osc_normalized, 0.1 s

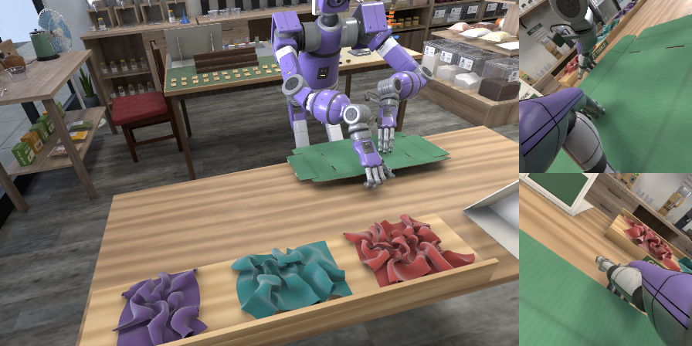R 721 -62 10, 0 0 -100, 100 3 0, 0, tips 64 96 80, 23 80 105, 5 84 111, -13 79 106. L 524 82 19, 15 0 -99, -88 45 -13, 96, tips 15 12 122, 21 -104 125, 4 -106 126, -13 -107 122. Base. Camera 1518 -515 658, -82 9 -57, 16 98 -7

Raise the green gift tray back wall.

[0.000, 0.000, 0.000, 0.000, 0.000, 0.000, 1.00, 0.000, 0.000, 0.000, 0.000, 0.000, 0.000, 0.000, 0.000, 0.000, 0.000, 0.000, 0.000, 0.000, 0.000, 0.000, 0.000, 0.000, 0.000, -1.00, 0.006, -0.006, 0.006, 0.000, 0.000, 0.000, 0.000, 0.000, 0.000, 0.000, 0.000, 0.000, 0.000, 0.000, 0.000]
